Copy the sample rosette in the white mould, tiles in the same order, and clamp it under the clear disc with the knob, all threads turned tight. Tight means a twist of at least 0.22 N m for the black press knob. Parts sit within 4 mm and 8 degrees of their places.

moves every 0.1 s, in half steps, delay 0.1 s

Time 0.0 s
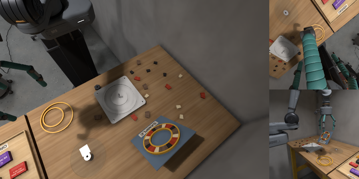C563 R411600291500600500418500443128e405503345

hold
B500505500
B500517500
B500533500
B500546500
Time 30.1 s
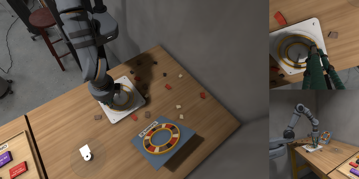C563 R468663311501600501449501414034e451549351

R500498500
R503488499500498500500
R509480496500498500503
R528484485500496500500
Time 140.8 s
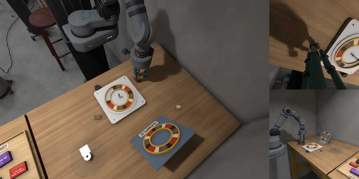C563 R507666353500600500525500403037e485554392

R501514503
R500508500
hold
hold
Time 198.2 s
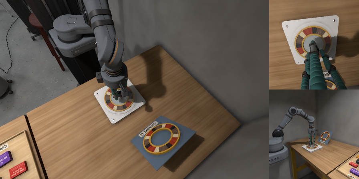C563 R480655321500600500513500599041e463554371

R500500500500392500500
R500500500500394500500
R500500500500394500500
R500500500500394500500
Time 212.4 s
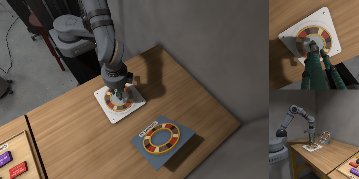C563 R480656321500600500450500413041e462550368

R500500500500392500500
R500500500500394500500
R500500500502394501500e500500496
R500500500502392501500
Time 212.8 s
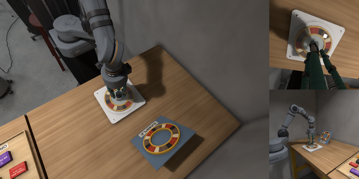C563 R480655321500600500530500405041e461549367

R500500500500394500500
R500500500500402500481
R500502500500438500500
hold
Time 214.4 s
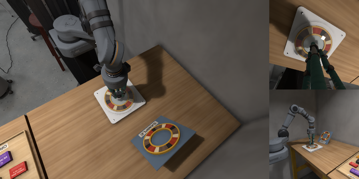C563 R480656321500600500504500400030e461550367

R500500500500608500500e506510510
R500500500500606500500
R500500500500606500500
R500500500500606500500
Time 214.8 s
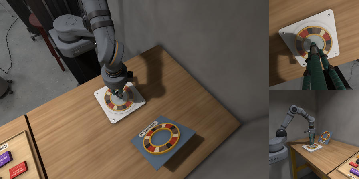C563 R480656321500600500430500429030e462551368

R500500500500606500500
R500500500500606500500
R500500500500608500500
R500500500500606500500
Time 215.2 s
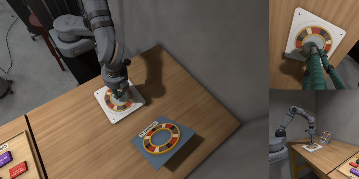C563 R480656321500600500400500502030e463552369

R500500500500606500500
R500500500500608500500
R500500500500606500500
R500500500500606500500
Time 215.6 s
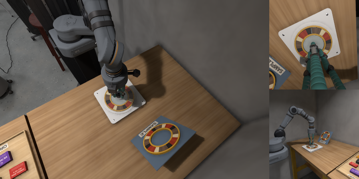C563 R480656321500600500432500574030e463553370

R500498500500606500500e501508507
R500498500500606500500
R500498500500608500500
R500498500500608500500
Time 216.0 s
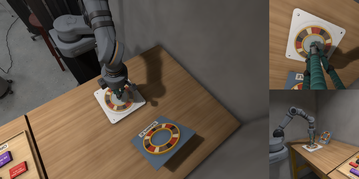C563 R480656321500600500507500600030e463555371

R500498500500608500500
R500498500500604500500
R500500500500496500500
hold
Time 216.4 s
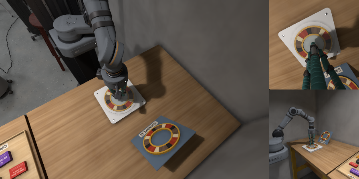C563 R480656321500600500552500586030e463555371

hold
hold
hold
R500500500500510500500
R500500500500524500500
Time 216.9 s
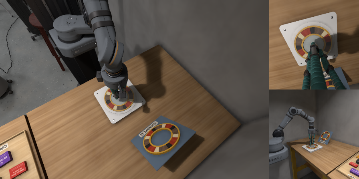C563 R480656321500600500545500589029e463555371

R500500500500534500500
R500500500500532500500
R500500500500520500500
hold
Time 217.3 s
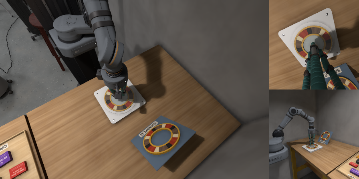C563 R480656321500600500560500580029e463555371

hold
R500500500500506500515
hold
hold
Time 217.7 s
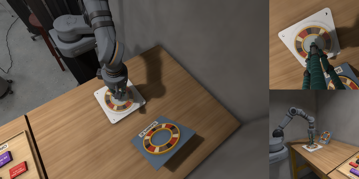C563 R480656321500600500562500579034e463555371

hold
hold
hold
R500498500
R500492500
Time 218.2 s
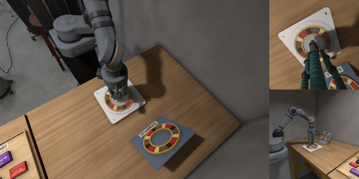C563 R480656321500600500563500578044e463555371

R500482500
R500468500
R500454500
R501438498
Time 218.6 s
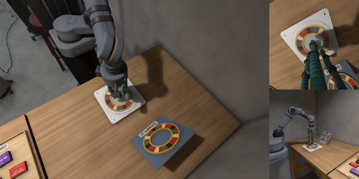C563 R480649321500600500563500578044e462552373

R500426500
R502422501
R502424501
R500438500
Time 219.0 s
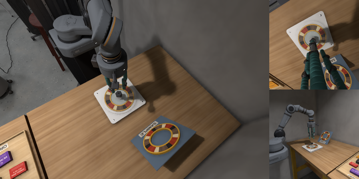C563 R481632322500600499563501578044e460548376

R500452500
R500474500
hold
hold
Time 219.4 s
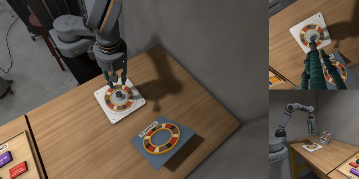C563 R480626321500600499563500578044e460547377

hold
hold
hold
hold
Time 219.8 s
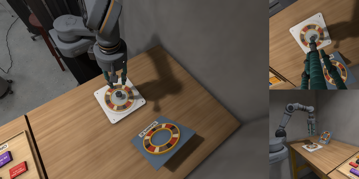C563 R481626322500600500563500578044e460547376

hold
hold
hold
hold
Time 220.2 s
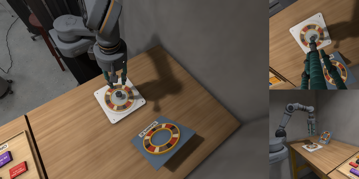C563 R481626322500600500563500578044e460547376

done
